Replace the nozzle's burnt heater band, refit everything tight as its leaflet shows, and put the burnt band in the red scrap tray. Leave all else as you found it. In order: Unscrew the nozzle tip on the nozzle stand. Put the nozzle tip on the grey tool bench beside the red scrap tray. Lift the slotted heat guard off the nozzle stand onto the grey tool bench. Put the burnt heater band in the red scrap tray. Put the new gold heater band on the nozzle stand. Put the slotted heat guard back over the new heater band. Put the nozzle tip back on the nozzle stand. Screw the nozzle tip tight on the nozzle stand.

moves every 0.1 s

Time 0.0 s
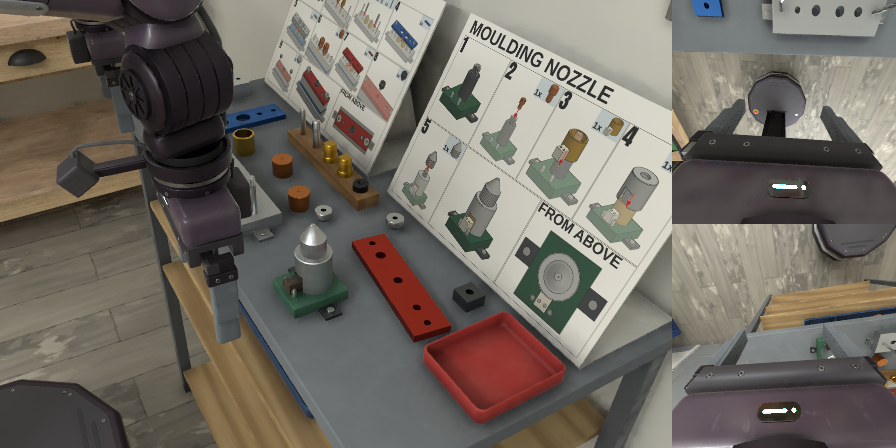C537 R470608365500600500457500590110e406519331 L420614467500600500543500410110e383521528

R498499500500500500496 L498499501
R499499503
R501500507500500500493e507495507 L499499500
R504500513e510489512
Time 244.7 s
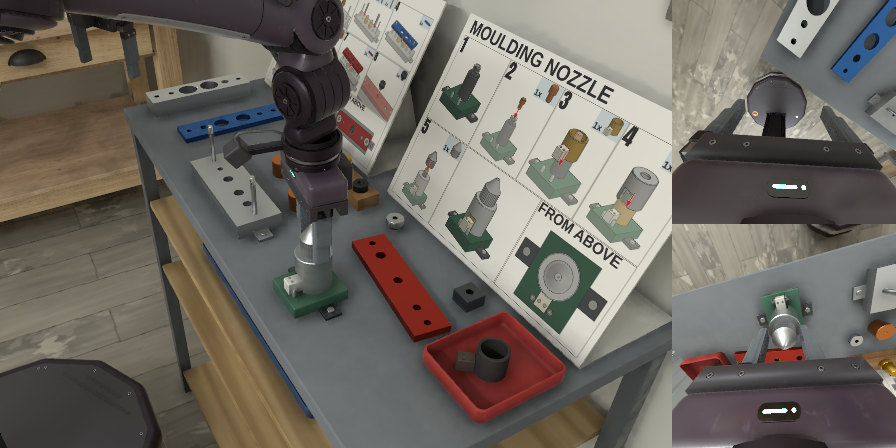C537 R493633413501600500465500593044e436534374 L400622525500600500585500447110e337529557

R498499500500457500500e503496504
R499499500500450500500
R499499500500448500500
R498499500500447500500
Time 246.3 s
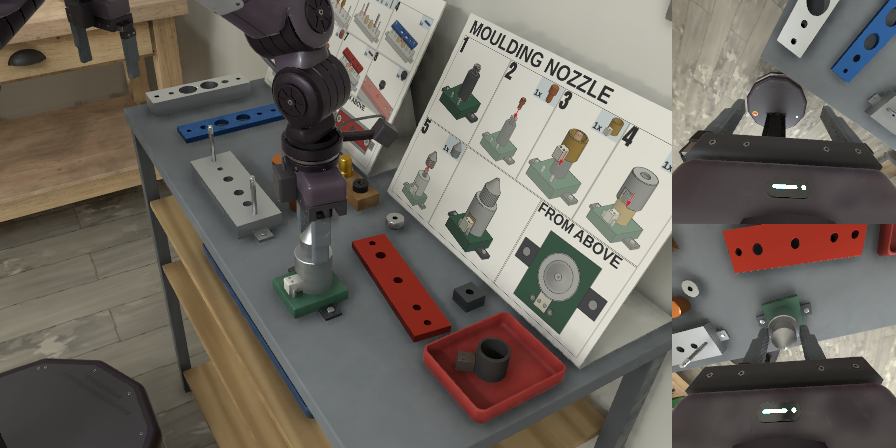C537 R493633413500600499533500406044e439515388 L400622525500600500585500447110e337529556

R499499499500448500500
R499499499500448500500
R498499500500448500500
R498499500500447500500
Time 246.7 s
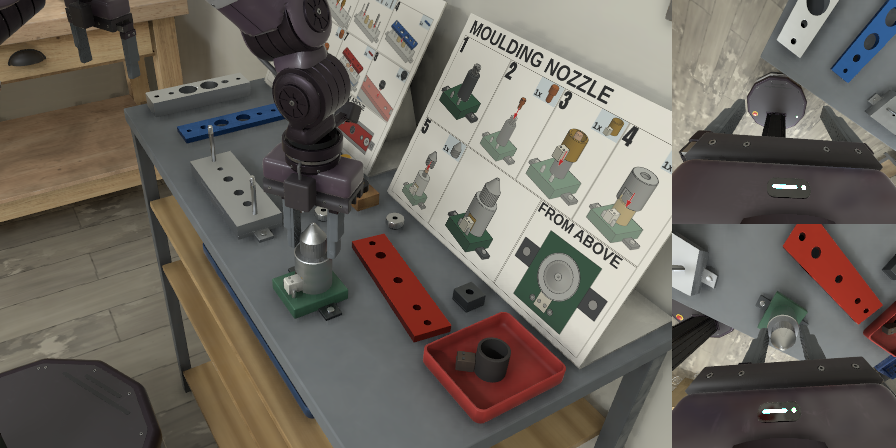C537 R493633413500600499591500459044e440510394 L400622525500600500585500447110e337529556

R499499500500447500500
R498499500500454500500
R498499499500465500500
R499499499500478500500
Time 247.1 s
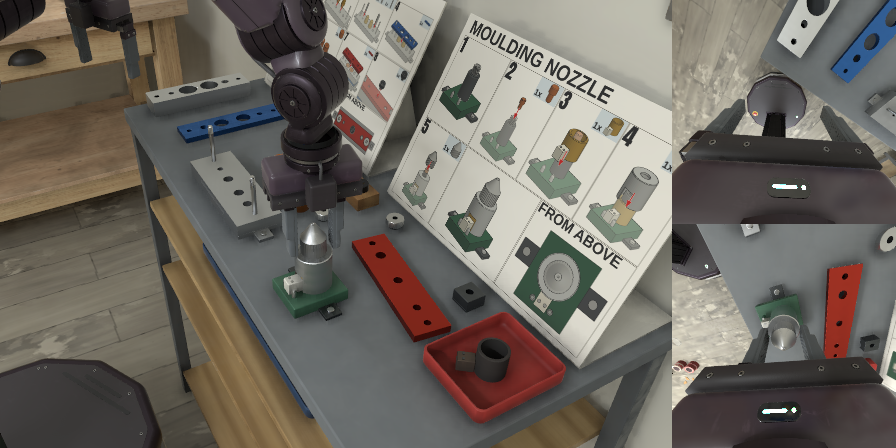C537 R493633413501600499595500532044e441506400 L400622525500600500585500447110e337529556

R499499499501491500500
hold
R499499500500500500500
R499499500499500500494
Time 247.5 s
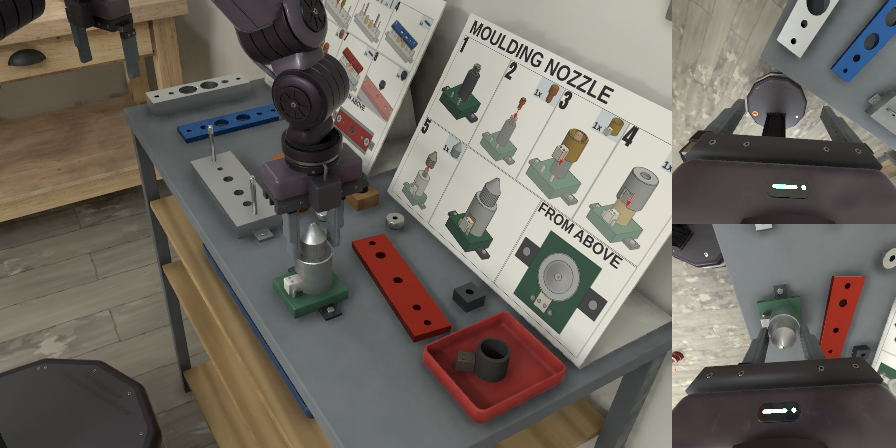C537 R493633413500600500589500545044e441506401 L400622525500600500585500447110e337529556

hold
hold
hold
R498499500501500500494
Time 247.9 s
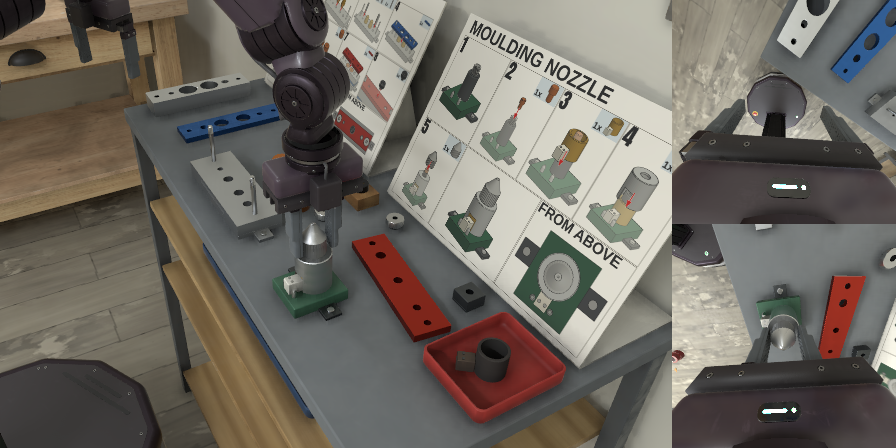C537 R493633413500600499589500545038e441506401 L400622525500600500585500447110e337529557

hold
R499499500500500500494
hold
hold
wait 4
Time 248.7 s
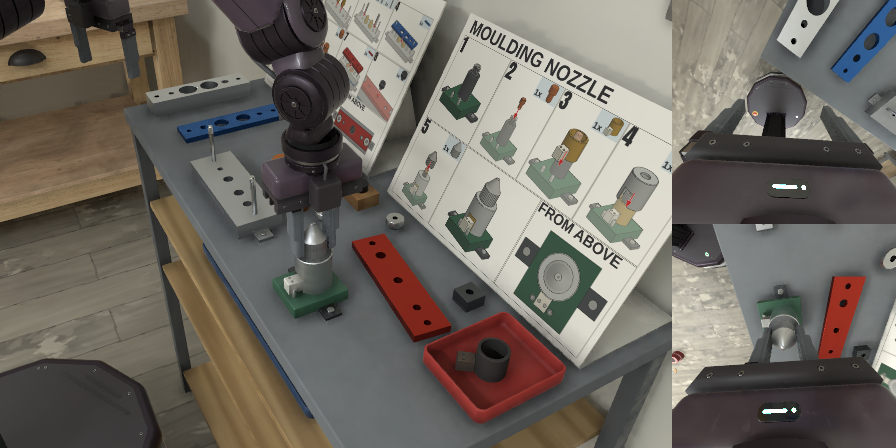C537 R493633413500600500589500545033e441506401 L400622525500600500585500447110e337529556

R499500500500501500500
R499500500500507500500
R499500500500514500500
R499500500500522500500
